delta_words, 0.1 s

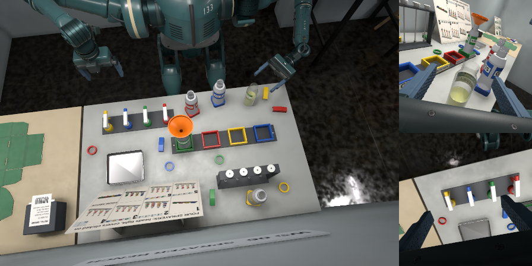R -361 735 498, 0 100 0, 99 0 13, 110. L 268 873 552, -78 13 -62, -63 -8 77, 90. Base. Camera 1021, -1 94 34, 100 1 0

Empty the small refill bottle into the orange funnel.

R right 0 L left 2 down 16 away 6 tipnear 3 tipright 3 B500500500
